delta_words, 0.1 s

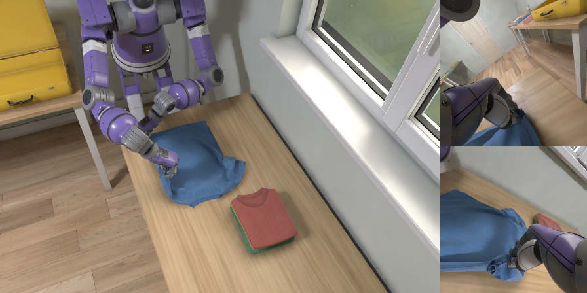R -161 1112 791, -9 100 -1, 99 9 9, 0, tips 15 41 125, 22 50 126, 8 50 126, -12 47 121. L -282 1197 1008, 0 100 -1, 90 0 45, 0, tips 15 -36 124, 21 -50 126, 5 -49 125, -12 -47 122. Base. Camera 2013, 3 77 63, 100 -3 0

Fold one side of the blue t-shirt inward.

R right 1 tipaway 0 open 1t505539479i496477488m497487493r500501500 L right 1 up 4 away 1 tipaway 0 open 1t505462479i498523488m500510494r500500500 B500500500
